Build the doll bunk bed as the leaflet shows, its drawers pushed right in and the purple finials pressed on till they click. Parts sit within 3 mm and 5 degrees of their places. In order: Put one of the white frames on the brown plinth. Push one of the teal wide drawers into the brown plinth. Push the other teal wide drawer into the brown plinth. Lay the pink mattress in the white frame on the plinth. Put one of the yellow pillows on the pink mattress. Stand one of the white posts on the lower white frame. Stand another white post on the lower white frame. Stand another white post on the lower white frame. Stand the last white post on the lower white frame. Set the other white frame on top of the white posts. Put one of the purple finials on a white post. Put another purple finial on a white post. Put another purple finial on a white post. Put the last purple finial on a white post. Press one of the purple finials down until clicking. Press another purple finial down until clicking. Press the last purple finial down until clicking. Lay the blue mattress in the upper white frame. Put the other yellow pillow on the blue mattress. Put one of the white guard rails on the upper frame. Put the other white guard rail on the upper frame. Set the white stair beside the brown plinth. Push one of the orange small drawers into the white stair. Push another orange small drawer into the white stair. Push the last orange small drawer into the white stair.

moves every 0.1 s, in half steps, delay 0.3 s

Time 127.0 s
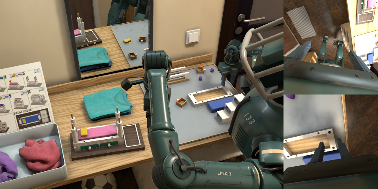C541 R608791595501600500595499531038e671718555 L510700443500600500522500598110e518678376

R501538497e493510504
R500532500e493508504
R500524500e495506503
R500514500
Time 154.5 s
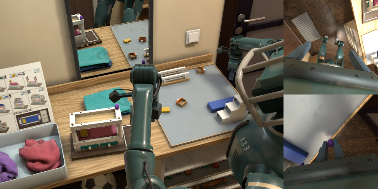C541 R617793610501600501534499594018e640707545 L502700427500600500535500594110e501677360

R479494484500504500500
R456486468500510500500
R434480453500514500500
R421476442500516500500
R413474437500518500500
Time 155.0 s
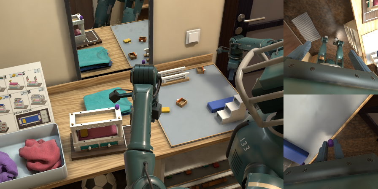C541 R614792608501600501536499593018e643707544 L502700427500600500535500594110e501677360

R414474439498518501500
R411474438498518501500
R411474438498518501500
R414474439500518500500
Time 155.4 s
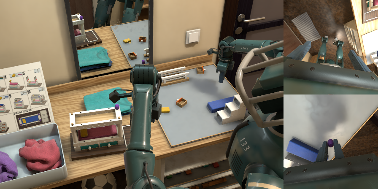C541 R597787595501600502548498588018e645707543 L502700427500600500535500594110e501677360

R417476439499518498500
R414474439498520501500
R413474437498520501500
R415474436500518500500
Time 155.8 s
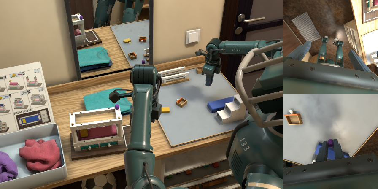C541 R579781582501600501559498581018e640706545 L502700427500600500535500594110e501677360

R413474437500518500500
R414474439500518500500e436486513 Le500500500
R412474440498518501500
R412472440498518501500
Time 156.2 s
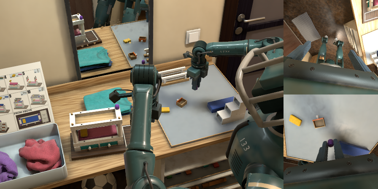C541 R562776570501600501568498573018e633706547 L502700427500600500535500594110e501677360

R413474437500518500500
R413474437500518500500
R416474438498518501500
R416474438498518501500e420480488
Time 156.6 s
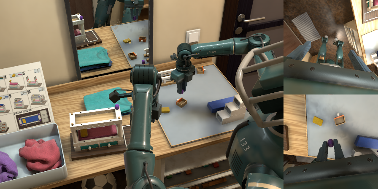C541 R541770555502600500579499562018e613702550 L502700427500600500535500594110e501677360

R414474439500518500500
R414472439501518502500
R414474439501518502500
R414474439500518500500
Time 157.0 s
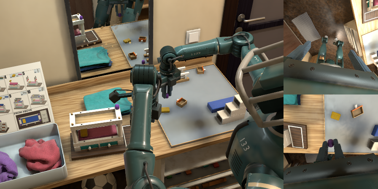C541 R523764542501600500586499551018e595698547 L502700427500600500535500594110e501677360

R415474436500518500500
R415472436500518500500
R416472438501516502500
R416474438501518502500
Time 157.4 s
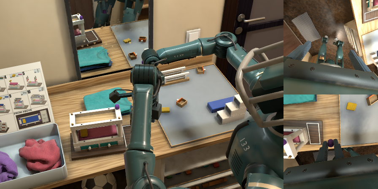C541 R504759528502600500592499538018e576696539 L502700427500600500535500594110e501677360

R417478439501518502500
R427494449500516500500
R443510461500512500500
R469522478
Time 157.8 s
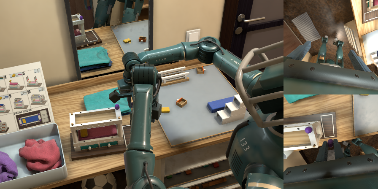C541 R486753515501600500597499526018e558694525 L502700427500600500535500594110e501677360

R490524494499502503500
R499516503
R501506502
hold
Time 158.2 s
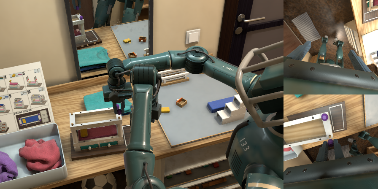C541 R476755507502600500598498519018e551697517 L502700427500600500535500594110e501677360

hold
hold
hold
R501500502
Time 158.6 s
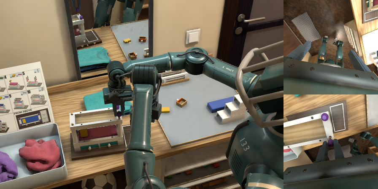C541 R476757508501600499598499518018e551697518 L502700427500600500535500594110e501677360

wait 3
R498508504502500499500
R497516506
R497520506
R499518505
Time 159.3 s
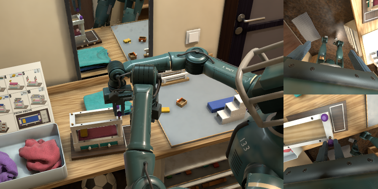C541 R476757508501600499598499518018e551698518 L502700427500600500535500594110e501677360

R499516503
R501514502
hold
hold
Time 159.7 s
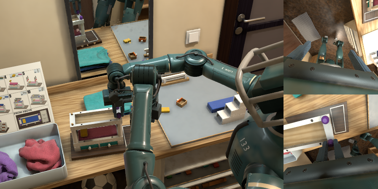C541 R476760509501600500598499518018e551700517 L502700427500600500535500594110e501677360

hold
R500502500500500500517
hold
hold
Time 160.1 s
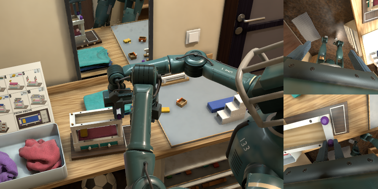C541 R476762509501600500598499518018e551700517 L502700427500600500535500594110e501677360

hold
R500496500
R502476499
R509456499500498500500
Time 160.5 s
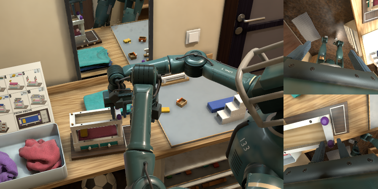C541 R476762509501600500598499518035e551700517 L502700427500600500535500594110e501677360

R541454504500490500500
R577466509500482500500e568466570
R600480514503478501500
R609490514503476501500
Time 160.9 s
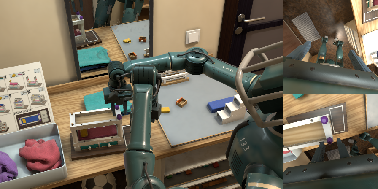C541 R480755509501600500598499521035e554696521 L501700427501600500535500594110e501677360

R614494513502474499500
R615494515502474499500
R615492515502476499500
R613490516502476499500
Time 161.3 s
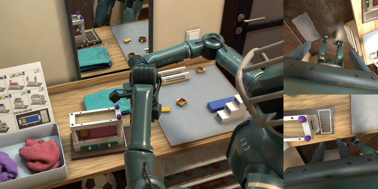C541 R502752512500600502592499538035e574692537 L502700427501600500535500594110e501678360

R612492514502474499500
R612494514500474500500
R611494517500476500500
R611494521502476499500
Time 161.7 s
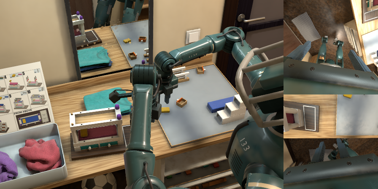C541 R526750516499600504584499554035e596693547 L502700427501600500535500594110e501678360

R610494527502474499500
R608496532502474499500
R608496540503474501500
R606494545501474502500
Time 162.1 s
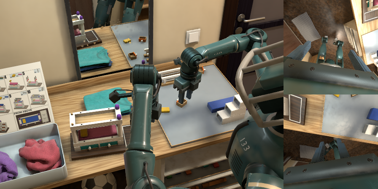C541 R550749520497600505573499569035e621699549 L502700427501600500535500594110e501678360

R602494550500474500500e622556451
R600494554502474499500e603558443
R599494556502476499500e595548436
R598494559500476500500e595524429
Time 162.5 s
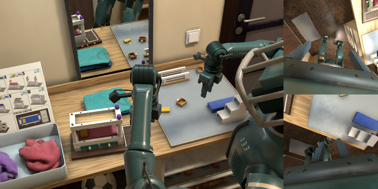C541 R572747529494600505558500581035e648709541 L502700427501600500535500594110e501678360

R599498561500474500500e585498426
R597500560503474501500e576478424
R591510558503476501500e568464426
R586520554503476501500e555468431
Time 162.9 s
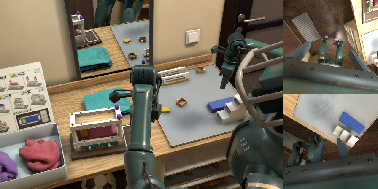C541 R590746540492600504545500589035e663715531 L502700427501600500535500594110e501678360

R579534549501476502500
R571548544501478502500
R561564539501480502500
R551572533501482502500e513518474
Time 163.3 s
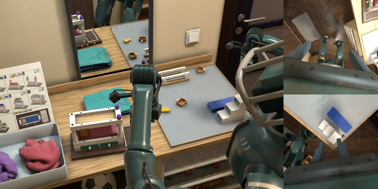C541 R612750553490599503525499597035e680710512 L502700427500600500535500594110e501677360

R539576524501484502500e505518485
R529578518503488501500e505514488
R520580511502490499500e500516496
R516582507500490500500e497520499
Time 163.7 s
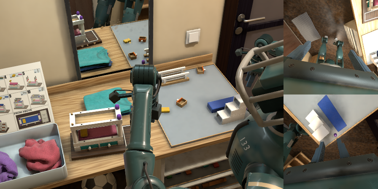C541 R622763560488599502513500599035e682712507 L502700427501600500535500594110e501677360

R509582504501492502500e495518503
R506580503501494502500e497518502
R503566501500496500500e494518506
R501548502
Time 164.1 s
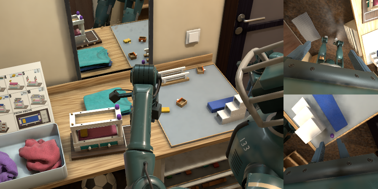C541 R627783562488599501505499600035e682716506 L502700427500600500535500594110e501677360

R500526500
hold
hold
hold
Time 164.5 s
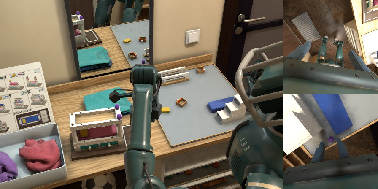C541 R627794562488599501503499600035e681719507 L502700427500600500535500594110e501677360

R501514502500498500500
R501528502
R499530503
R501526502
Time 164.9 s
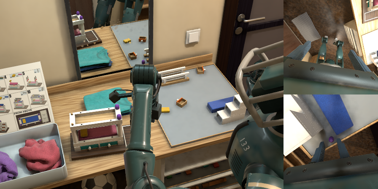C541 R627795562488599501502499600035e681719508 L502700427500600500535500594110e501677360

R500522500e497514499
R500518500
R500510500
R500504500
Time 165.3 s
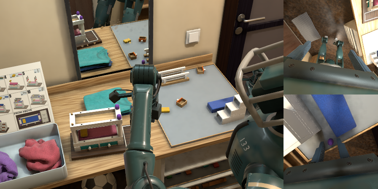C541 R627801563488599501502499600035e680721509 L502700427500600500535500594110e501677360

hold
hold
R500500500500500500474
hold
hold
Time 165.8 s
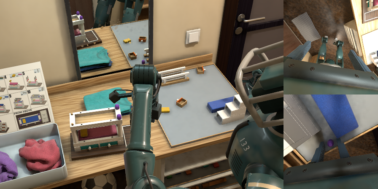C541 R627803563488599501502499600035e680722509 L502700427500600500535500594110e501677360

hold
hold
hold
R500496500
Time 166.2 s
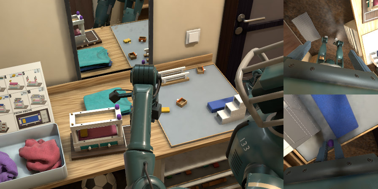C541 R627803563488599501502499600018e680722509 L502700427500600500535500594110e501677360

R500480500
R500460500
R499454498
R499458498500500500500e507490492
R500476500
